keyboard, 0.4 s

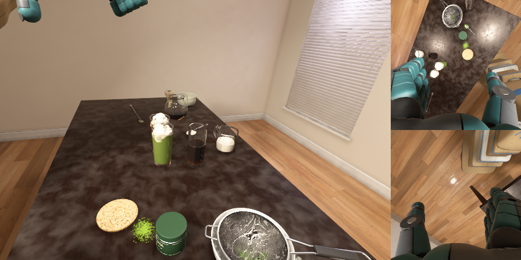R -530 78 -202, 0 100 0, 43 0 90, 156, tips 0 -96 181, 43 93 184, 14 93 184, -14 93 184, -43 93 184. L -200 -36 426, 28 96 -1, -64 18 -74, 152, tips 0 91 181, 43 -87 184, 14 -87 184, -14 -87 184, -43 -87 184. Camera 437, 3 44 90, 100 -7 0

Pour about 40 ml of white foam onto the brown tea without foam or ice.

R> d1 L> d65 f25 s16 k9 q10 j5 x28 thumb 0 -9 1 index 0 6 0 middle 0 6 0 ring 0 6 0 little 0 6 0
